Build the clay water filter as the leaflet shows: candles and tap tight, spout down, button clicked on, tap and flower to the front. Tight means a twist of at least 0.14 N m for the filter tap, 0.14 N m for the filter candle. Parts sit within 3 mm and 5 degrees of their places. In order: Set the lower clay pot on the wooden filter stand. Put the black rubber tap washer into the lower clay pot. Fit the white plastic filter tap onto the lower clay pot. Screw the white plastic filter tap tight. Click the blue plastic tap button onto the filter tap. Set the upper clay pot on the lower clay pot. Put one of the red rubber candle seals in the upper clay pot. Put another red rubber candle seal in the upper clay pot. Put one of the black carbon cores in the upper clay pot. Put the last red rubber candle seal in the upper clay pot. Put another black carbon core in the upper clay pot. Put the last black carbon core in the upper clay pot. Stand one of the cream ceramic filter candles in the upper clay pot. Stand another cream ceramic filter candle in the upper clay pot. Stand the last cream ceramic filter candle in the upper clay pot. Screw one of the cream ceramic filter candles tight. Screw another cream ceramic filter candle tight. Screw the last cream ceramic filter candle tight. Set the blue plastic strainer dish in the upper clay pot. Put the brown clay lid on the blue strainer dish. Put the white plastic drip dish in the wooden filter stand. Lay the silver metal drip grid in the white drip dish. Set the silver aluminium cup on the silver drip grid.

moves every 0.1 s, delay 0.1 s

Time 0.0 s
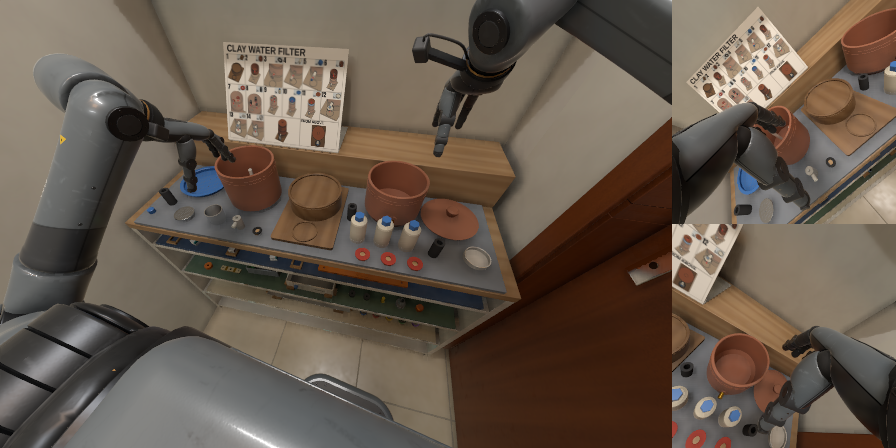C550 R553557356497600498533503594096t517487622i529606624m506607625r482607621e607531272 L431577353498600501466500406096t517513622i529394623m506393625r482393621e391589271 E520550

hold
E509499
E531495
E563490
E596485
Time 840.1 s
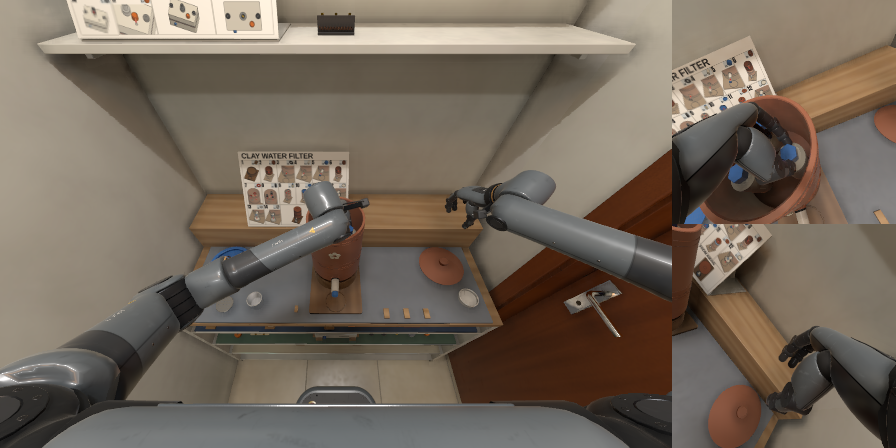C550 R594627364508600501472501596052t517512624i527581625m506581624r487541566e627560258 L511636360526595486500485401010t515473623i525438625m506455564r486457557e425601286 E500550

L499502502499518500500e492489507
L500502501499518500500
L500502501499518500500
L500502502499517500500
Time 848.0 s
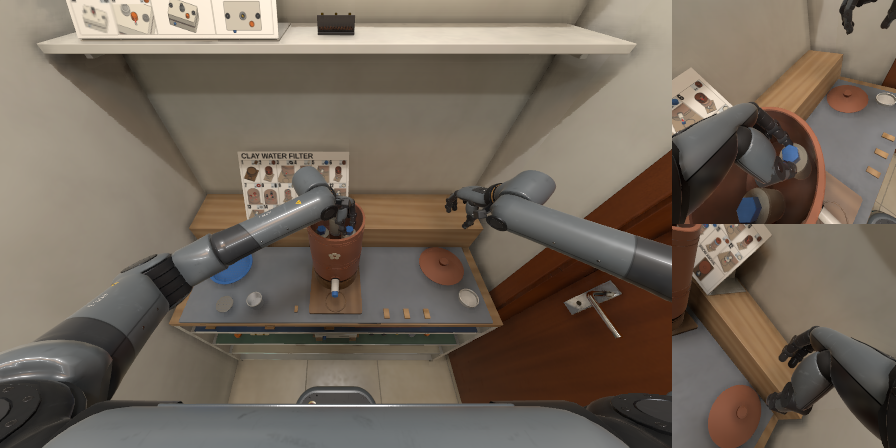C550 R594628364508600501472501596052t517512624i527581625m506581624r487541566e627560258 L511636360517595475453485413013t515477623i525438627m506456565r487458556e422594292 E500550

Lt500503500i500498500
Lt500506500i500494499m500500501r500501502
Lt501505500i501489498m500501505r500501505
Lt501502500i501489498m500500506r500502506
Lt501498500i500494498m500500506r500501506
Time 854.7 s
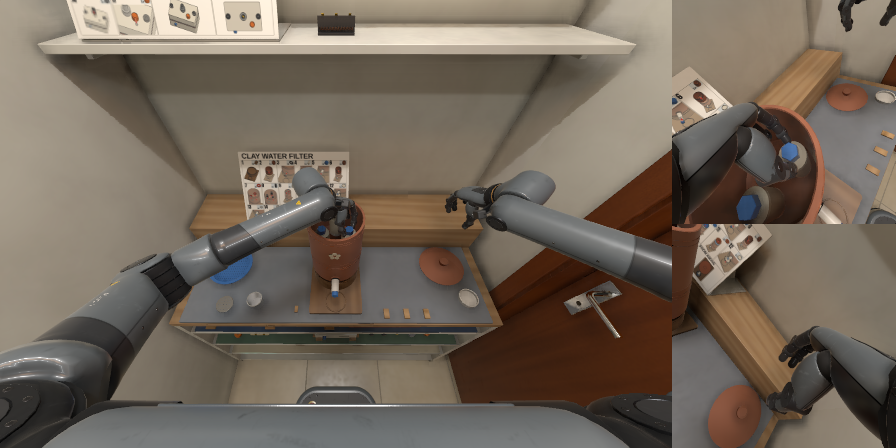C550 R594628364508600501472501596052t517512624i527581625m506581624r487541566e628560258 L511637360516595474453484413016t515477624i525433624m506455564r486458556e422594291 E500550

L500500499500489500500m500501503r500501503
L499500499500485500500t501500500i500499501m500501505r500501504
L499500498500483500500m500500506r500502506
L499500498500483500500i500499501m500500506r500501506
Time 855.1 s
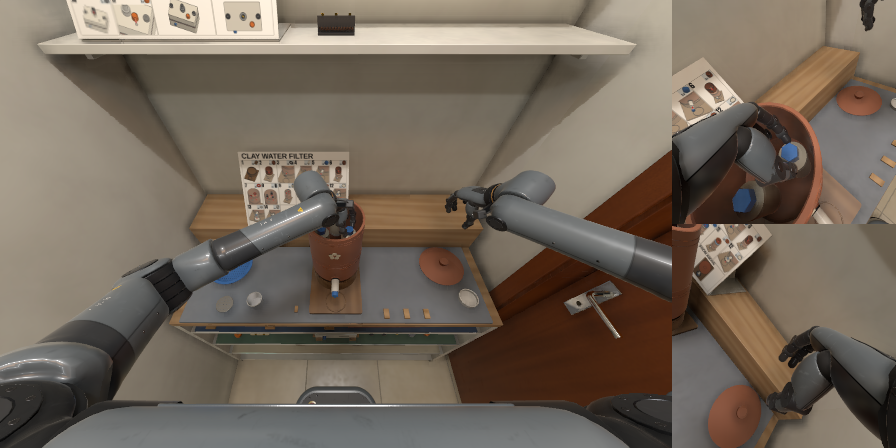C550 R594628364508600501472501596052t517512624i527581625m506581624r487541566e627560258 L511637360521595478470484406016t516477624i525432624m506456567r487459559e422597289 E500550

L499500499500483500500i500499500m500500506r500501505
L499500499500483500500r500500504
L499500498500483500500e504505497
L499500498500483500500m500500501
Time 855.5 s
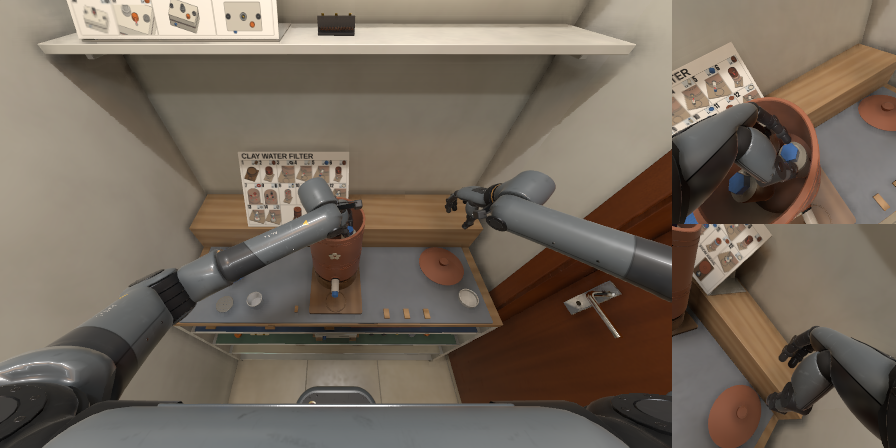C550 R594628364508600501472501596052t517512624i527581625m506581624r487541566e628560258 L510637360526595484496484401017t516477624i526431625m506456574r487460566e424600287 E500550

L500500498500483500500t501499500
L500500499500483500500
L500500499500483501500
L500500498500483501500
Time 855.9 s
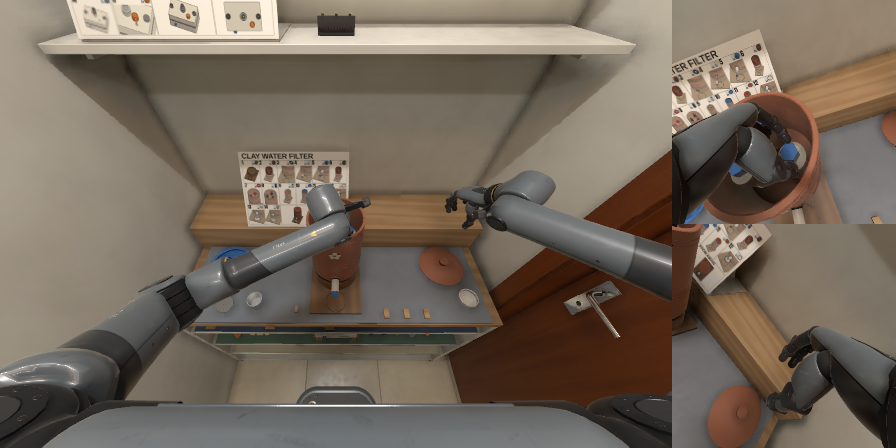C550 R594628364508600501472501596052t517512624i527581625m506581624r487541566e628560258 L510637359530595491522484404017t517477624i526431625m506456574r487460566e428603285 E500550

L500500498500483500500
L500500499500483500500
L500500499500485500500
L500500499500489500500
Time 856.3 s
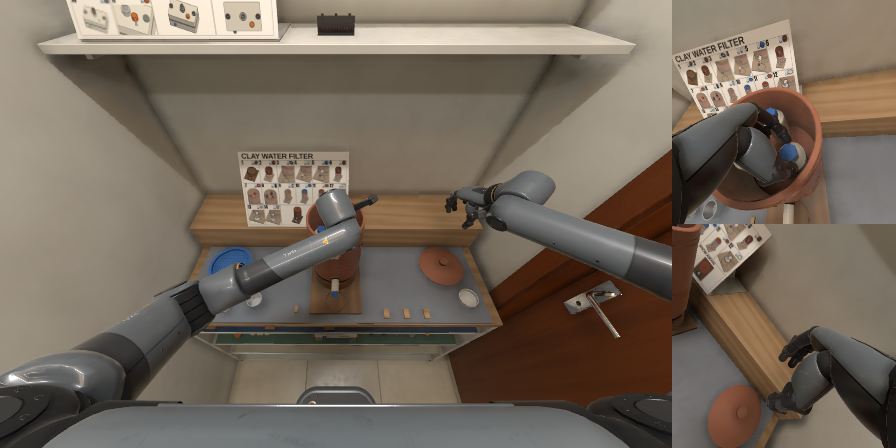C550 R594628364508600501472501596052t517512624i527581625m506581624r487541566e627560258 L510637359531595499546484413016t517477624i526431625m506456574r487460566e433606284 E500550

L500500499500493500500
hold
hold
hold
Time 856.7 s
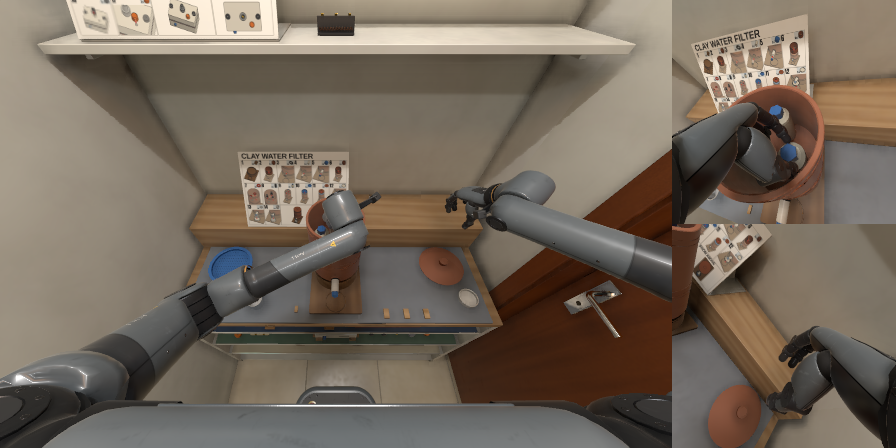C550 R594628364508600501472501596052t517512624i527581625m506581624r487541566e628560258 L510637359531595502554484417016t517477624i526431625m506456574r487460566e435606284 E500550

Lt500495500i500504500m500500501
hold
Lt499500500i500504500
Lt500501500i500504500
Li499505500
Li499505500
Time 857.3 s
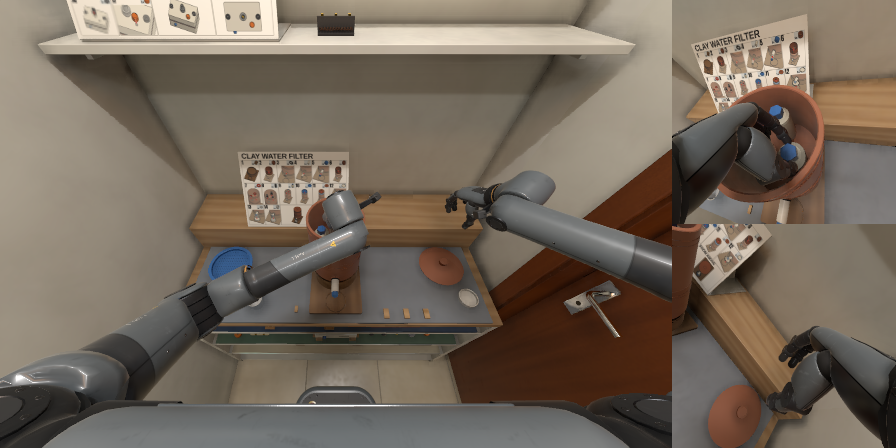C550 R594628364508600501472501596052t517512624i527581625m506581624r487541566e627560258 L510636359531595502553484417014t517476624i525435625m506456575r487460566e435606284 E500550

Li499506500
Li499507499
L500501499500502500500i499508499
L500502500499507500500i499509499e493496503
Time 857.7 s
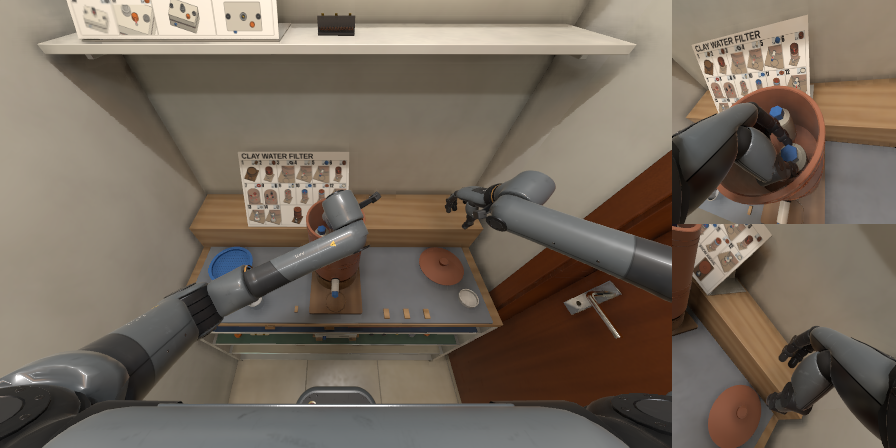C550 R594628364508600501472501596052t517512624i527581625m506581624r487541566e627560258 L510636359531595502553485416014t517477624i525438626m506456575r487460566e434606284 E500550

L501502500499512500500i499510499
L501502500500515500500i499511498
L501502499500517500500t500492499i499509497m500500499
L502502499499518500500t501486497i499515494m500500497r500500498
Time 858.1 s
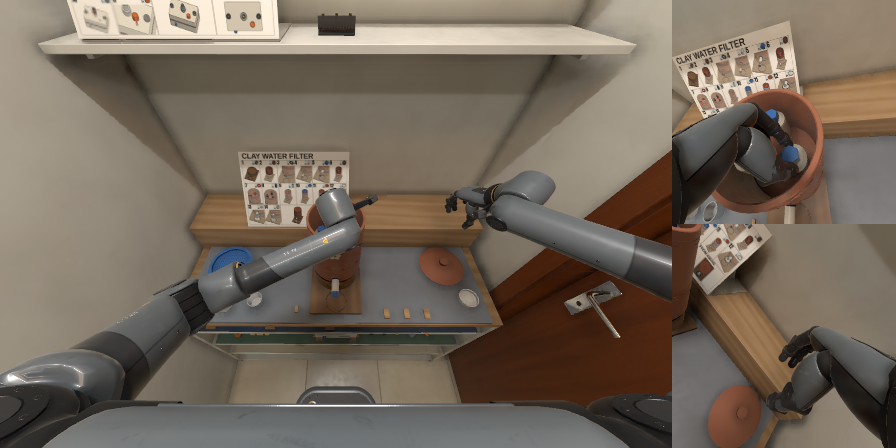C550 R594628364508600501472501596052t517512624i527581625m506581624r487541566e628560257 L510636360530595496534485407013t517478624i525440627m506456575r487460566e430604285 E500550

L502502499499518500500t501480495i498520491r500500497
L501502500499518500500i498522491m500500497
L501502499499518500500m500500497r500500497
L500502499499517500500t504483496m500500497r500500497
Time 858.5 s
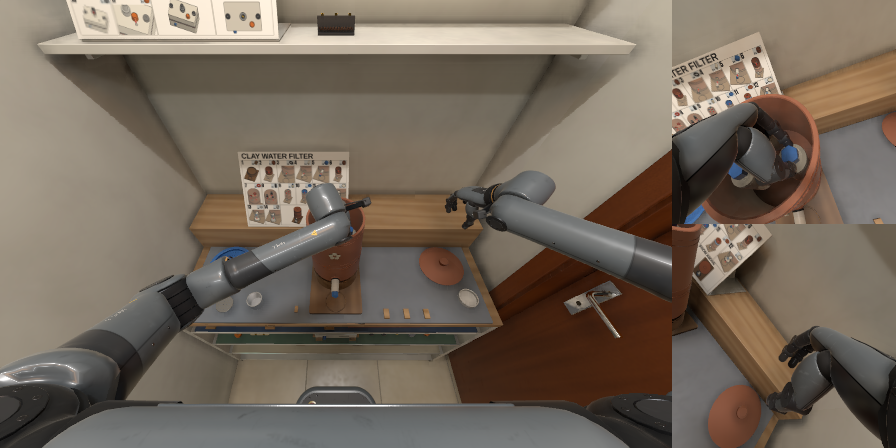C550 R594628364508600501472501596052t517512624i527581625m506581624r487541566e627560258 L510636360528595488509485401011t515475624i525440626m506456571r487460563e425601286 E500550

L500502499499517500500m500500497
L500502500499518500500m500500497r500500497e492490507
L501502499499518500500
L500502499499518500500m500500497r500499497
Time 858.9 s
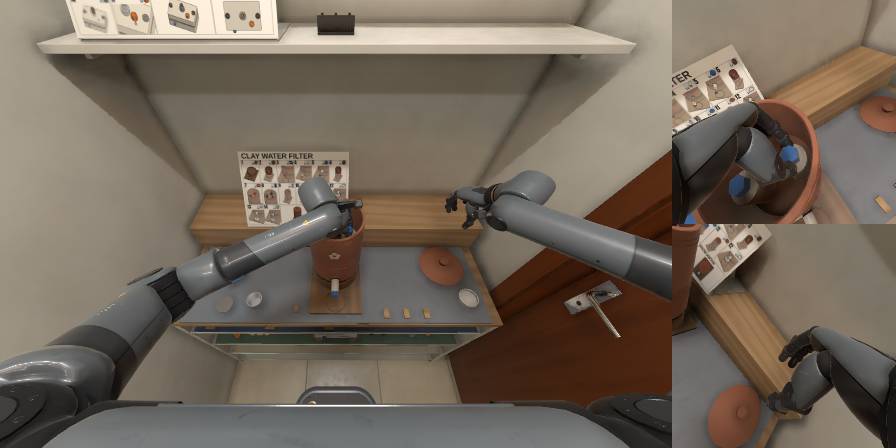C550 R594628364508600501472501596052t517512624i527581625m506581624r487541566e628560257 L511636360524595482483486403011t515475624i525440626m506456568r487459559e422597288 E500550

L500502499499518500500
L500502499499517501500t504483496m500500497r500499498
L500502499499515501500
L500502499499512501500
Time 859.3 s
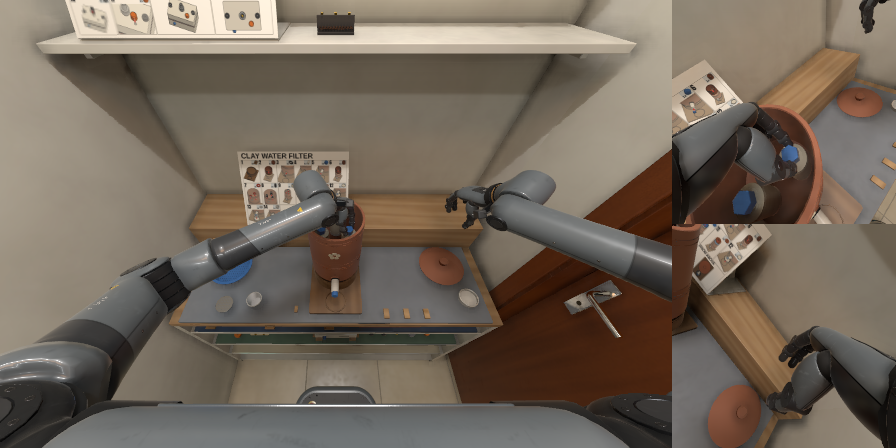C550 R594628364508600501472501596052t517512624i527581625m506581624r487541566e627560257 L511636360518595477459486410011t516475624i525440626m506456564r487458557e421594291 E500550

L499502499499508500500m500499499r500499499
hold
L498502498499501501500
hold
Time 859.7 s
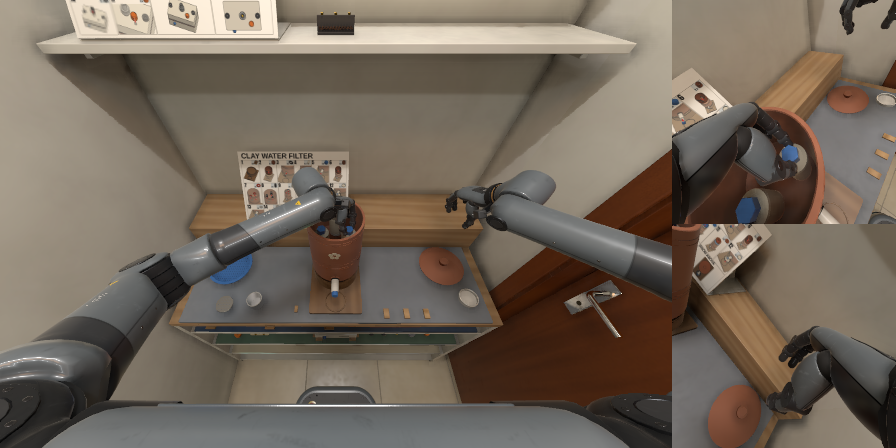C550 R594628364508600501472501596052t517512624i527581625m506581624r487541566e627560257 L511636360517595475453486413011t516475624i525440626m506455563r486457556e421593292 E500550

hold
Lt502491498i499511496
Lt500499500i500499500
Lt500501500
L499502499t500502500i500499500
Lt500503500i500499500
Lt500503500i500498500
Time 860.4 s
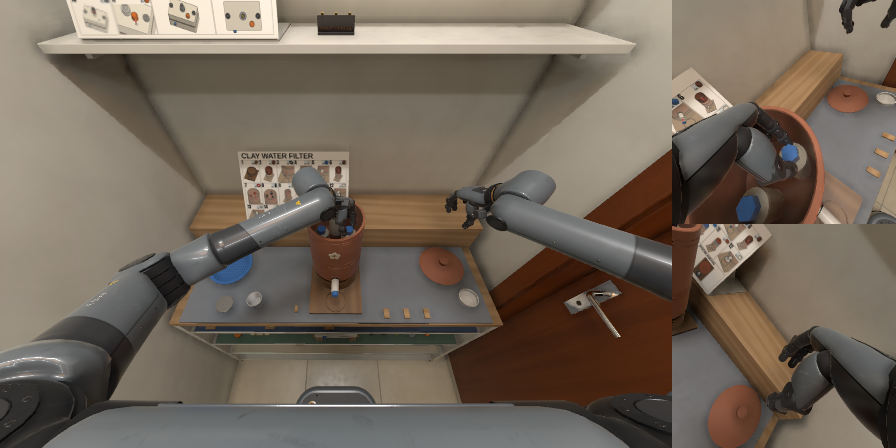C550 R594627364508600501472501596052t517512624i527581625m506581624r487541566e627560258 L511636360516595475453485413014t516477624i525438627m506455563r486457556e421593292 E500550

Lt500506500i501490499m500501504r500501504
Lt501503500i501489498m500500506r500501505
Lt501500500i501490497m500500506r500500506
Lt501497500i500498499m500500506r500501506
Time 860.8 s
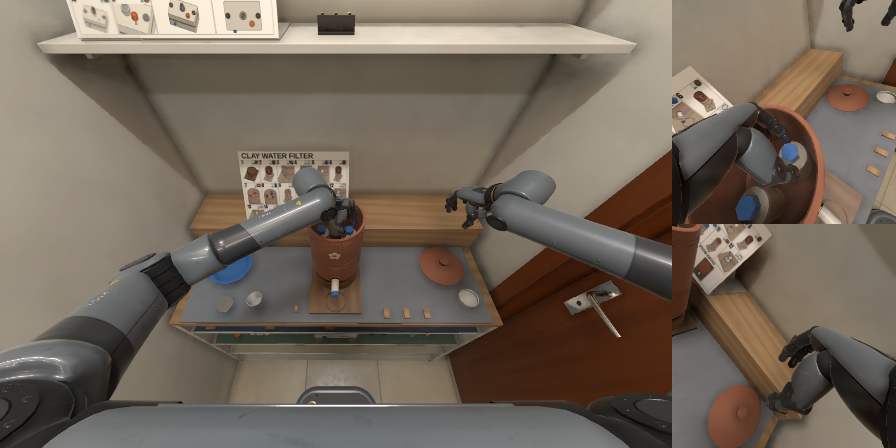C550 R594627364508600501472501596052t517512624i527581625m506581624r487541566e628560257 L511636360516595474453485413023t516481624i526428625m506455569r487458561e422593292 E500550

L500500499500498500500t500496500i500502501m500500505r500501505
L500500499500494500500m500501504
L499500499500489500500i500503500r500501502
L499500499500485500500
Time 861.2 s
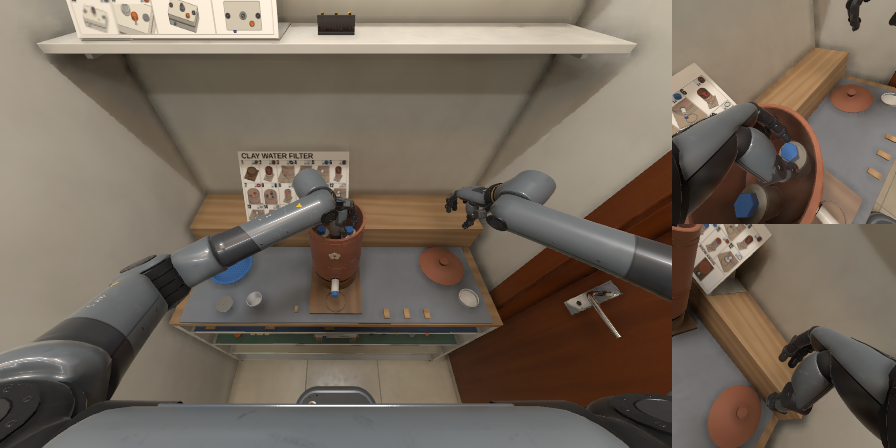C550 R594627364508600501472501596052t517512624i527581625m506581624r487541566e627560257 L511637360518595476461484409018t517477624i526430625m506456574r487459566e421594291 E500550

L499500499500483500500m500500501
L499500498500483500500
L499500498500483500500
L499500498500483500500
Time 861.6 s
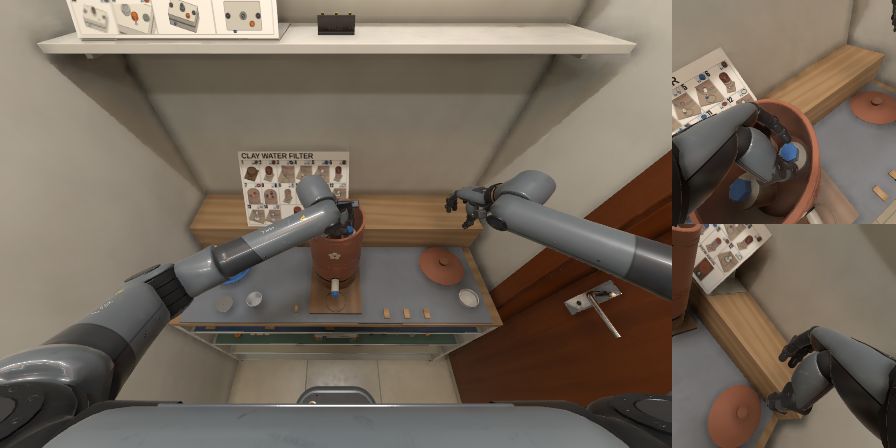C550 R594627364508600501472501596052t517512624i527581625m506581624r487541566e628560258 L510637360524595481486484402017t516477624i526431625m506456575r487460567e423598288 E500550

L500500499500483500500e505505497
L499501499500483500500
L499500498500483500500
L500500498500483500500t501499499
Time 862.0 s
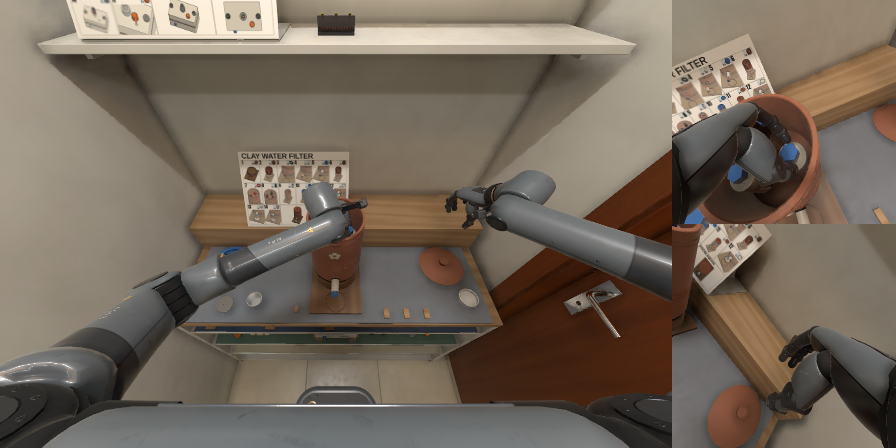C550 R594628364508600501472501596052t517512624i527581625m506581624r487541566e628560258 L510637359529595488512484402017t516478624i526431625m506456575r487460567e425601286 E500550

L500500499500483501500
L500500498500483501500t500499500
L499500498500483500500
L500501498500483500500
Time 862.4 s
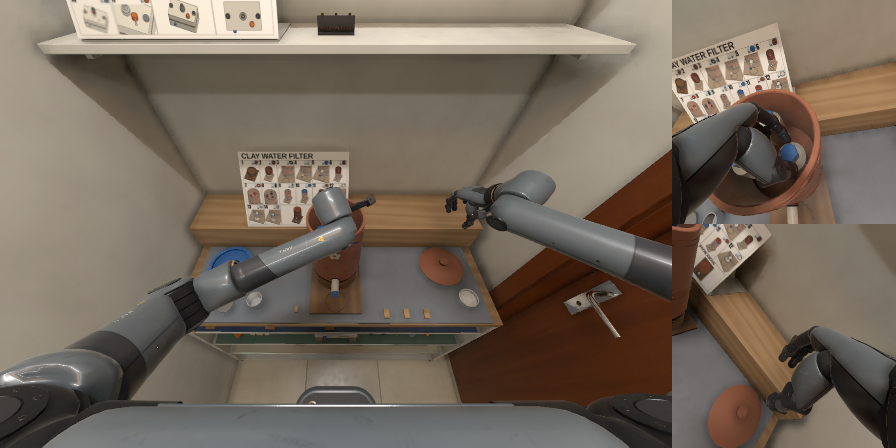C550 R594628364508600501472501596052t517512624i527581625m506581624r487541566e627560258 L510637359531595496537484409016t517477624i526431625m506456575r487460567e430604285 E500550

L500500499500485500500
L500500499500489500500e508500502
L500500499500493500500
hold
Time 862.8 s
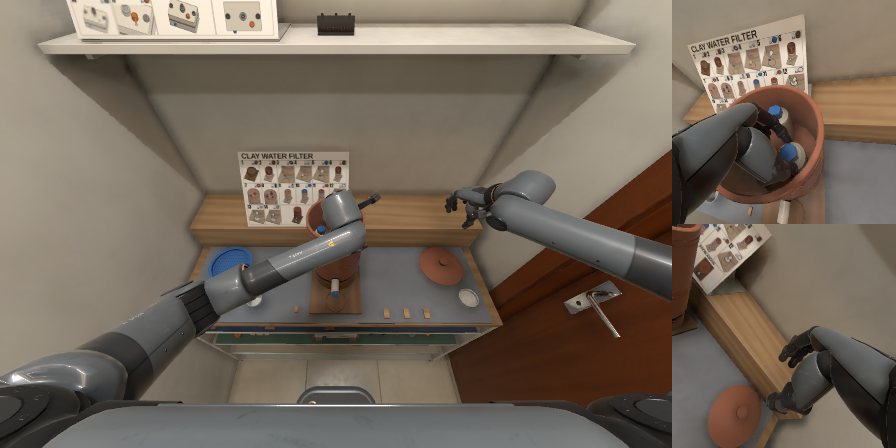C550 R594628364508600501472501596052t517512624i527581625m506581624r487541566e627560258 L510637359531595502553484417016t516476624i526431625m506456575r487460567e434605285 E500550

hold
Lt500497500i500502500
Lt500494500i499504500
hold
Lt500500499i499504500
